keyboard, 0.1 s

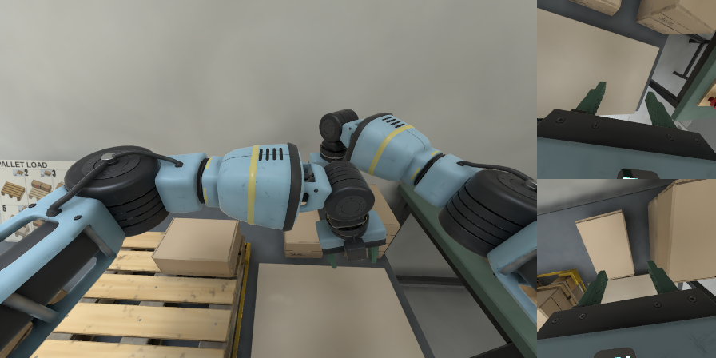R 173 387 453, 1 100 0, 100 -1 0, 70. L 181 388 226, 32 95 1, 95 -32 -2, 70. Base. Camera 613, 0 60 80, 100 0 0

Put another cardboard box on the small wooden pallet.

R> d2 w1 q1 L> d7 q1
